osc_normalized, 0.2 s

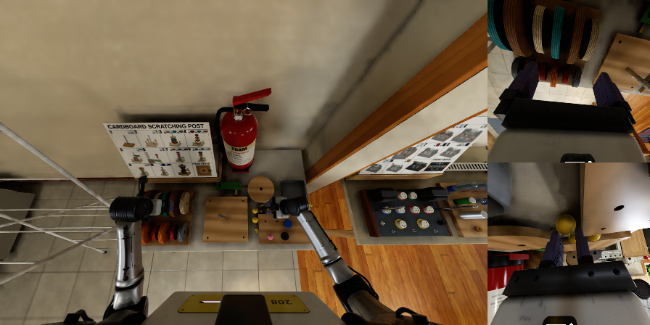R 295 -130 14, 0 57 -82, -100 -1 -1, 23. L 288 347 189, 14 1 -99, 1 -100 0, 94. Base. Head 0 69. Camera 216 0 871, 36 0 -93, 0 -100 0

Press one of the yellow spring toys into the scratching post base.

[0.006, -0.006, -0.002, 0.000, 0.000, 0.000, 0.54, 0.000, 0.000, 0.000, 0.000, 0.000, 0.000, -1.00, 0.000, 0.000, 0.000, 0.000, 0.000]
